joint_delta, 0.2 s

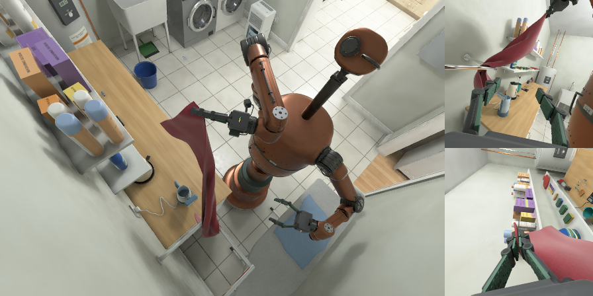R joints 158 47 -113 90 -112 112 -23, 516 -226 1812, 58 -82 -4, -33 -18 -93, 3. L joints -19 50 14 125 -44 49 106, 383 243 1375, 47 -88 4, -88 -47 0, 90. Torso joints 643. Camera 778 101 2450, -35 -24 -91, -75 65 11

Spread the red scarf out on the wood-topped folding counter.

R524484454424451508381497 L500501500500500500500500
